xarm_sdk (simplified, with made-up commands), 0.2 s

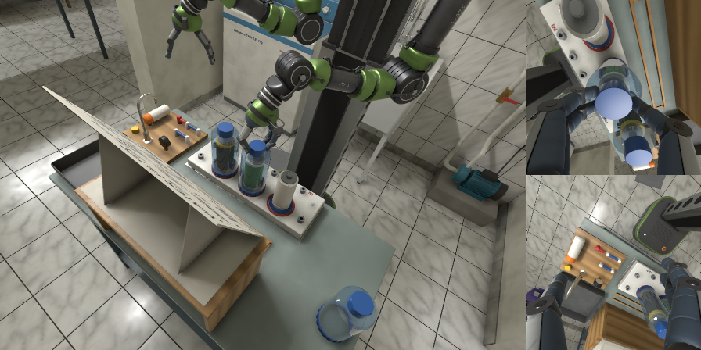R 319 -419 305, 0 0 -100, -61 79 0, 126, tips 0 -75 145, 12 74 146, -12 74 146. L 437 -23 228, 0 0 -100, 91 -42 0, 40, tips 0 30 145, 12 -27 147, -12 -26 147. Base. Camera 907 275 750, -57 -32 -76, -60 79 12
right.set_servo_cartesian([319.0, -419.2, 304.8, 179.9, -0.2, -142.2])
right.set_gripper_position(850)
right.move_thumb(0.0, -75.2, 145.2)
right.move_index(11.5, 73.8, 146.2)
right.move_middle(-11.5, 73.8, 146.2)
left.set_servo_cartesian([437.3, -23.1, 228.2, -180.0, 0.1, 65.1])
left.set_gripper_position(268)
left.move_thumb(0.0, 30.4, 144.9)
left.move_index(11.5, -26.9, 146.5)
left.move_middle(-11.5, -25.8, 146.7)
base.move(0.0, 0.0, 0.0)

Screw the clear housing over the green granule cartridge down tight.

right.set_servo_cartesian([319.1, -419.5, 304.6, 179.9, -0.2, -142.2])
right.move_index(11.5, 73.7, 146.3)
right.move_middle(-11.5, 73.7, 146.3)
left.set_servo_cartesian([438.0, -24.3, 228.7, -179.9, 0.1, 64.8])
left.set_gripper_position(169)
left.move_thumb(0.0, 15.3, 141.2)
left.move_index(11.5, -13.6, 142.9)
left.move_middle(-11.5, -12.8, 143.1)
base.move(0.0, -0.1, 0.0)
